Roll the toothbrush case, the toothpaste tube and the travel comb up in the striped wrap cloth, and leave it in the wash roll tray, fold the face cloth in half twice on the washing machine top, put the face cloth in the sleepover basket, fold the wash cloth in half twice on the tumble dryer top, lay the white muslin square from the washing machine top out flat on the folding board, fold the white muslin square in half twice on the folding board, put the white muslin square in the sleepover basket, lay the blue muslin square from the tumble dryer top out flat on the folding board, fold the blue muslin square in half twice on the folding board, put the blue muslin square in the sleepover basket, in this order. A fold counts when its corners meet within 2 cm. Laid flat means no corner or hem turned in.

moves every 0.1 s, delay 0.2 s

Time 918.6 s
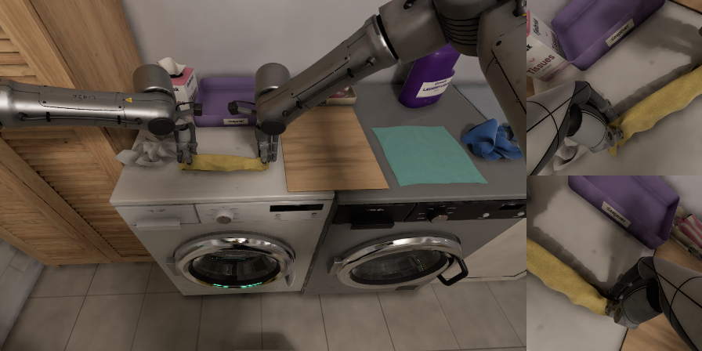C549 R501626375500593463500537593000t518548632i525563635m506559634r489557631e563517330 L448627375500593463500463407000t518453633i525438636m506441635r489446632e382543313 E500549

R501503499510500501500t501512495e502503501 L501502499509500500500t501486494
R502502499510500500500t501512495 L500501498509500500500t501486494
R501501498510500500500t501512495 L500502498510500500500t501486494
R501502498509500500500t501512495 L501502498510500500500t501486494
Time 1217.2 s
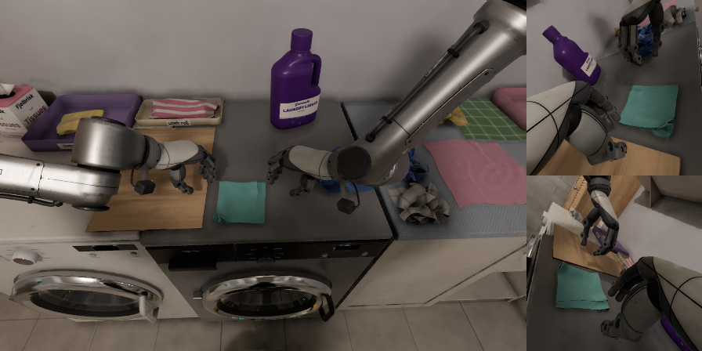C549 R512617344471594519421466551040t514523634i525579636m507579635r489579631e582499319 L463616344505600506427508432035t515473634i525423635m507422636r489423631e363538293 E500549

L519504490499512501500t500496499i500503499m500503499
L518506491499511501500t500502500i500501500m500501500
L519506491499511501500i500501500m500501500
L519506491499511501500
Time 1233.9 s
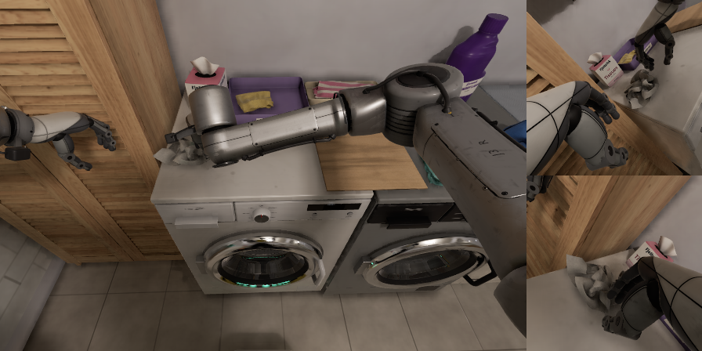C549 R460616375497600508457492590029t515528634i525573636m507574635r489574631e561555334 L403604356507599513456515411049t513482634i524417635m506416635r489415631e349524255 E500549

L501500499
hold
L501499499
hold
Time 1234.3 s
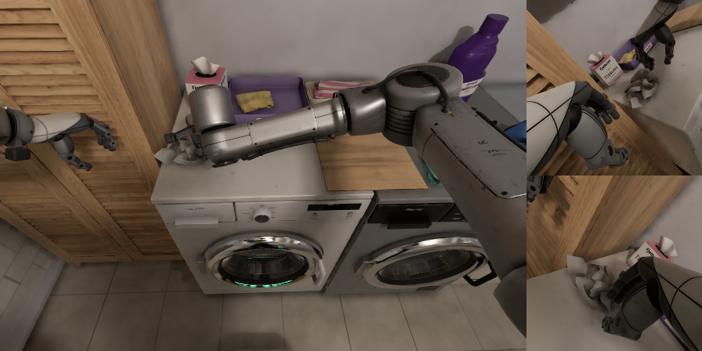C549 R460616375497600508457492590030t515528634i525573636m507574635r489574631e561555334 L403604357507599513456515411049t513482634i524417635m506416635r489415631e350525255 E500549

hold
R497504500499499500500t500501500m500499500r500499500
R492509501498498499500i500499500m500498500r500498500
R490511502497498499500t500504499i500497499m500499499
R491511502497498499500t500501500i500499500m500499500
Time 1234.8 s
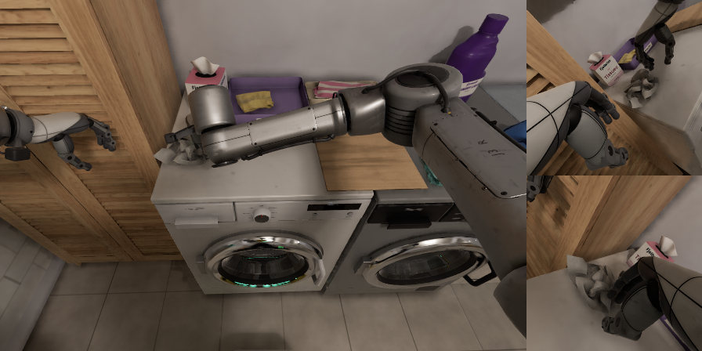C549 R459617375497600507456492590030t515528634i525573636m507574635r489574631e560556334 L403604357507599513456515411049t513482634i524417635m506416635r489415631e350525255 E500549

R493511502498498499500t500502500i500498500
R495512501499498499500t500505499i500496499m500498500e488504499
R497513500t500500501i500501500m500499500
R500513500i500502500
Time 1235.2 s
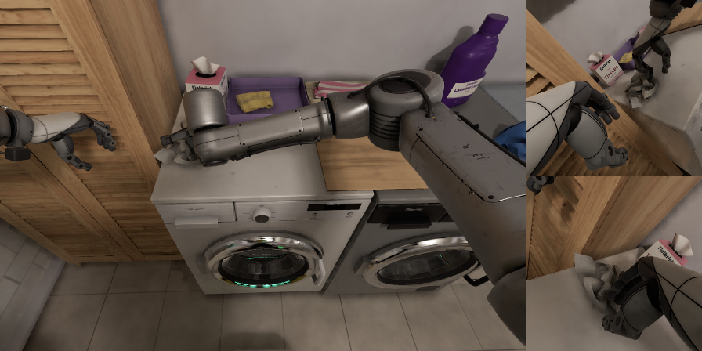C549 R455622376499600503453497588026t515530634i525571636m507572635r489573631e555558333 L403604357507599513456515411049t513482634i524417635m506416635r489415631e350525255 E500549

R501515498500500501500
R502514498t500499500
R501508499
hold
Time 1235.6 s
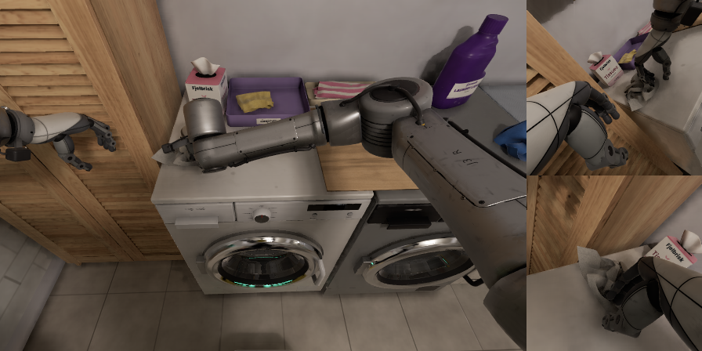C549 R454628376500600502452498588026t515530635i525572635m507571635r489572631e553561333 L403604357507599513456515411049t513482634i524417635m506416635r489415631e350525255 E500549

hold
hold
R502499499
hold
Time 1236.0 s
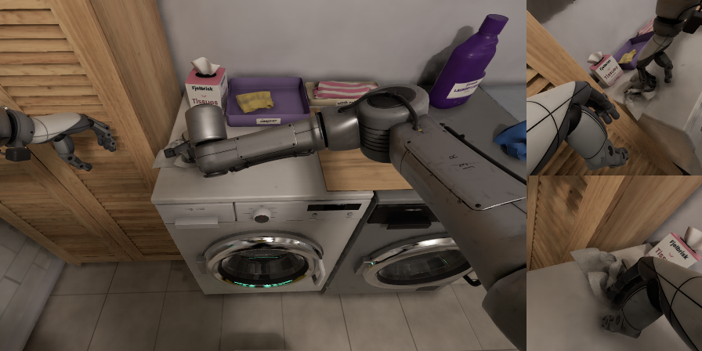C549 R454631376499600502452498588026t515530634i525572635m507571635r489572631e553563332 L403604357507599513456515411049t513482634i524417635m506416635r489415631e350525255 E500549

R503499499
hold
hold
hold
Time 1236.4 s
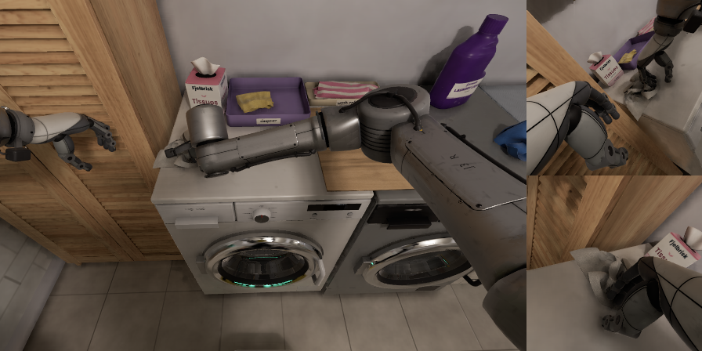C549 R455631376499600502452498588026t515530634i525572635m507571635r489572631e554563332 L403604357507599513456515411049t513482634i524417635m506416635r489415631e350525255 E500549

hold
R501501499
R501502499
R501502499
R501501499
R501502499
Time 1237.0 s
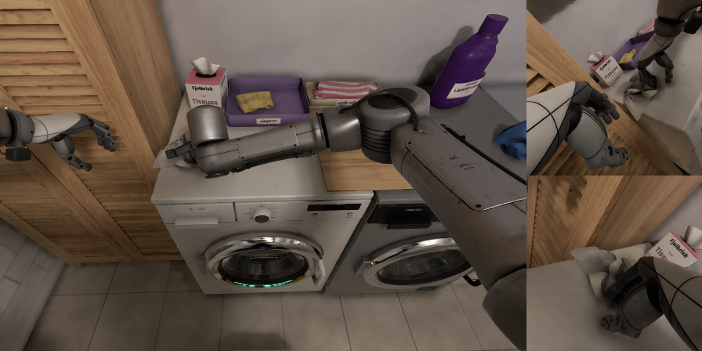C549 R455631376499600502452498588026t515530634i525572635m507571635r489572631e554564332 L403604357507599513456515411049t513482634i524417635m506416635r489415631e350525255 E500549

hold
hold
hold
hold
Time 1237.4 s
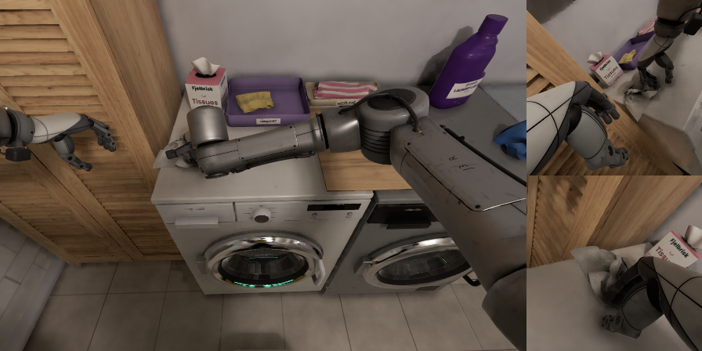C549 R455632376499600502452498588026t515530634i525572635m507571635r489572631e553564332 L403604357507599513456515411049t513482634i524417635m506416635r489415631e350525255 E500549

R501501500499500499500
R501501500497500498500
R500500500496500498500
R501500500496500498500m500501500
R501501499497500498500
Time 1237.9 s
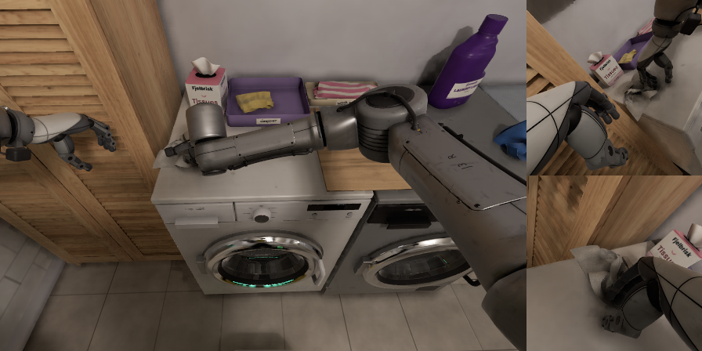C549 R455632377501600499452501588026t515530634i525571635m507571635r489572631e552563332 L403604357507599513456515411049t513482634i524417635m506416635r489415631e350525255 E500549

hold
R505501499
R512501501
R517500502i500501501
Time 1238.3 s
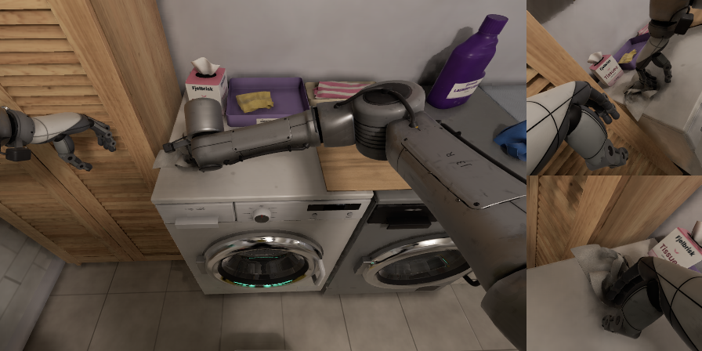C549 R455631377503600496452505588026t515530634i525571635m507572635r489572631e551562333 L403604357507599513456515411049t513482634i524417635m506416635r489415631e350525255 E500549

R519500503
R519501502
R519501502
R519501502
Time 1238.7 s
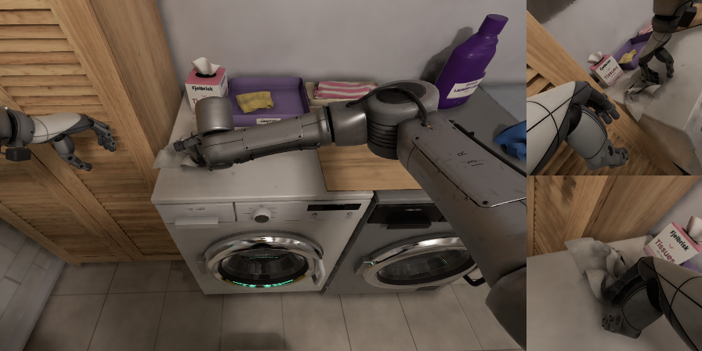C549 R461631378503600496452505588026t515530634i525571636m507572635r489572631e556562333 L403604357507599513456515411049t513482634i524417635m506416635r489415631e350525255 E500549

R520501503
R519501502
R519501503
R519500502
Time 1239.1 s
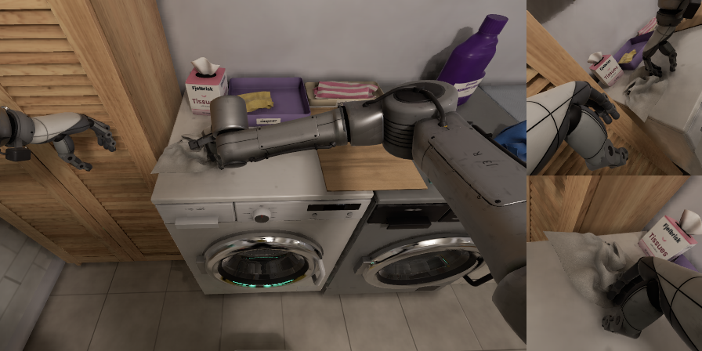C549 R468631379503600496452505588026t515530634i525571636m507572635r489572631e563562333 L403604357507599513456515411049t513482634i524417635m506416635r489415631e350525255 E500549

R519500502
R519501502i501501500
R518501502
R519500503
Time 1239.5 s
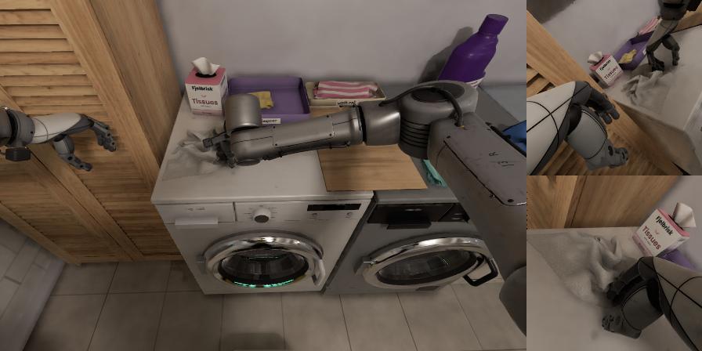C549 R475631380503600496452505588026t515530634i525572636m507572635r489572631e569561332 L403604357507599513456515411049t513482634i524417635m506416635r489415631e350525255 E500549

R519500503i500501500
R515501502
R508500500i499500500
hold
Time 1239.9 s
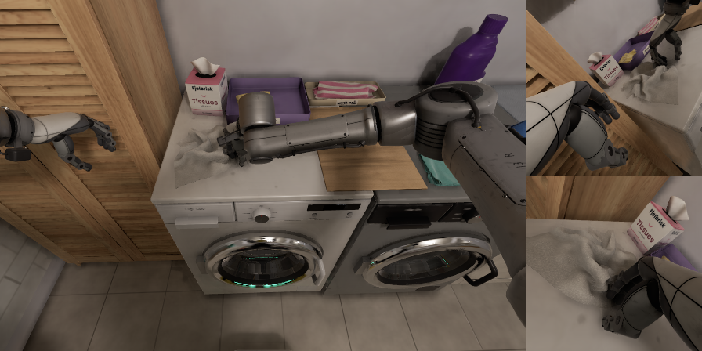C549 R482631382503600496452505588026t515530634i526572635m507572635r489572631e576561331 L403604357507599513456515411049t513482634i524417635m506416635r489415631e350525255 E500549

hold
hold
hold
R502495498t500498500i500503500m500502500r500502500 L513501497498494501500t500499500i500501500r500502500
R503490497501501501500 L525503496497487501500t500494500i500504500m500501500r500503500
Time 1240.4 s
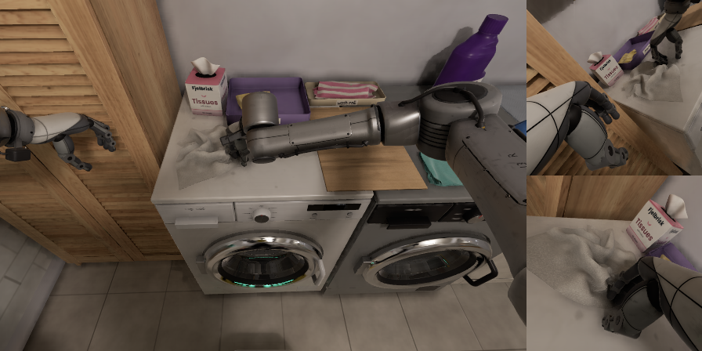C549 R483631382503600496452505588026t515529634i525572635m507572635r489572631e577561331 L403604357507599513456515411049t513482634i524417635m506416635r489415631e350525255 E500549

R504487497t499496500i500504500m500503500r500504500 L530504497497484501500t500498500i500502500m500503500
R504487496501500501500t500499500i500501500m500501500r500501500 L530503497498484501500t500496500i500503500m500502500r500502500
R505487498502498501500t500497500i500502500m500503500r500503500 L528505498498485501500t500501500i501500500
R508487500502497501500t500499500i500501500m500501500r500501500 L527507501498485500500i500501500r500502500e508513533
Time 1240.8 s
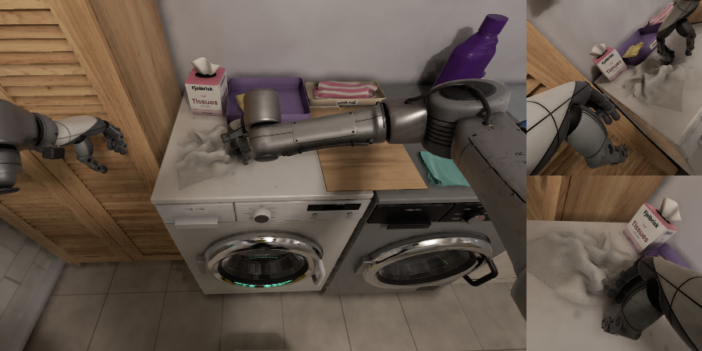C549 R484628381502600497453504588032t515527634i525575635m507575635r489576631e579560331 L412606355503599510473510404043t514478634i524420635m506418635r489418631e350528259 E500549

R512487503502496502500t500498500i500502500m500503500r500502500 L526509502497484500500t500496500i500503500m500502500
R514487504502495502500i500501500m500501500 L527509502498484500500t500500501i500501500m500501500
R515488504502494502500t500498500i500501500m500502500r500502500 L526510502498485501500t500499500i500501500
R514488503503494502500i500501500r500501500 L526510502497485501500i500499500m500501500r500501500
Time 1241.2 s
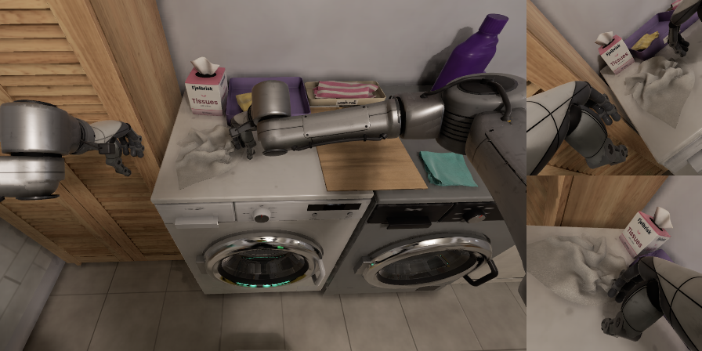C549 R488622382500600500449500586036t514525634i525577635m507577635r489577631e584557330 L422609356502600507496507400040t514477634i525422635m506419635r489420631e353533272 E500549

R514488503503494502500t500498500r500501500 L526509502497485500500m500502500
R513489504502495501500i500501500e511490497 L524509502498486500500
R509493502501497501500e507492498 L515505501499491501500
L506502500
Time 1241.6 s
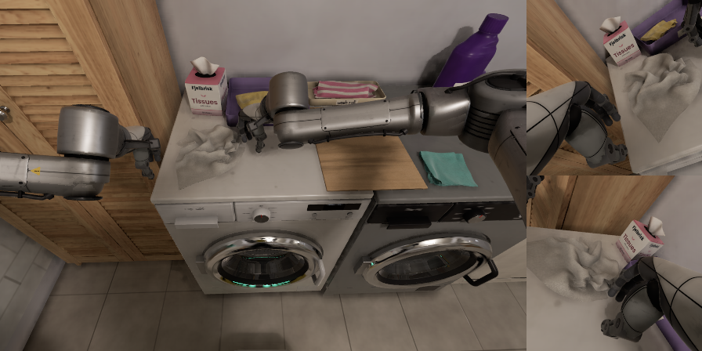C549 R493618384497600504442496581039t514523634i525578635m507578635r489579632e591554328 L433614357501600504518503402039t514477634i525422635m506421635r489421631e359540287 E500549

R501499499
R500498499 L500499498500500500500
L502500499
L506504504500498500500
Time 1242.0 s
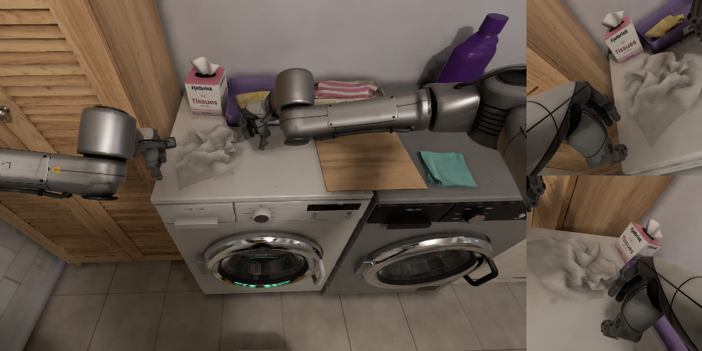C549 R494617385497600504440495580040t514523634i525579635m507578635r489579632e593552327 L435615357500600503524503403039t514477634i525422635m506422635r489421631e363543293 E500549

L511509509499496500500
L514511511499495500500
L515511510499495500500t500499500i500501500r500501500e518508520
L514512509500495500500t500497500i500502500
